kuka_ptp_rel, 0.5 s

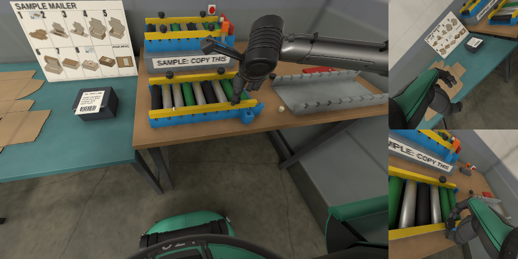R joints 107 61 -93 131 58 -98 101, 464 -214 945, 0 0 -100, 82 -57 0, 30, tips 18 21 124, 25 65 125, 11 67 125, -10 43 56, -22 41 51. L joints 141 123 -86 108 97 -100 -23, 274 559 1063, 1 0 -100, -98 19 -1, 46, tips 15 -16 124, 24 -78 126, 7 -77 125, -10 -40 66, -22 -39 59. Torso joints 206. Base. Head -10 45. Camera 152 -14 1243, 57 -12 -82, -17 -98 3

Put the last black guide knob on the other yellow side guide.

R: PTP_REL {A1 -0.01, A2 -0.04, A3 0.00, A4 -0.05, A5 0.00, A6 0.01, A7 -0.01}
R: GRIP(46.9)
R: SET_thumb({thumb_x -2.0, thumb_y -2.2, thumb_z 0.5})
R: SET_index({index_x -0.9, index_y 9.2, index_z 0.0})
R: SET_middle({middle_x -4.8, middle_y 6.2, middle_z 0.1})
R: SET_ring({ring_x 0.1, ring_y -1.7, ring_z 7.2})
R: SET_little({little_x 0.5, little_y -2.1, little_z 5.0})
L: GRIP(45.8)
